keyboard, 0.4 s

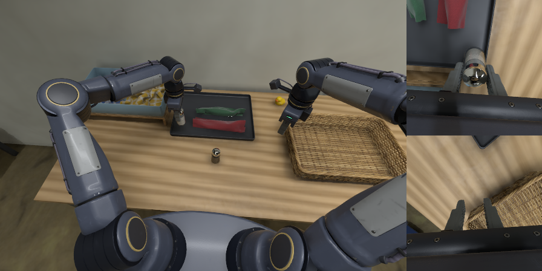R 286 510 391, 0 100 0, 59 0 80, 30. L -106 592 522, 0 100 -1, -8 -1 -100, 37. Base. Head 5 55. Camera 713, 0 82 57, 100 0 0

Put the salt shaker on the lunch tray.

L> f10 w53 x4
